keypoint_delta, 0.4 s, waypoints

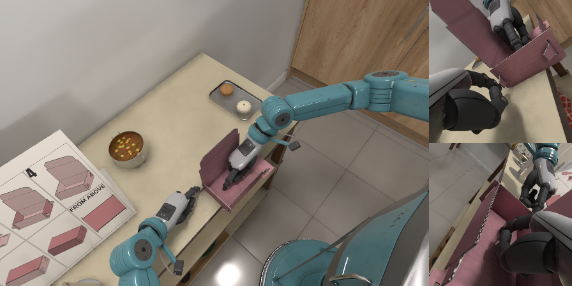R 35 691 298, -11 99 -8, -80 -13 -59, 0, tips 32 78 95, 29 110 121, 5 40 64. L -119 682 190, 10 97 23, -34 25 -91, 0, tips 32 -78 94, 29 -110 121, 6 -41 64. Base. Camera 1511, -5 86 51, 100 5 0

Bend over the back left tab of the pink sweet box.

R500510498508501509508503509t500500500i498486504m500499501 L512501486500499501500499501t500500500i500500500m500500500 B500500500
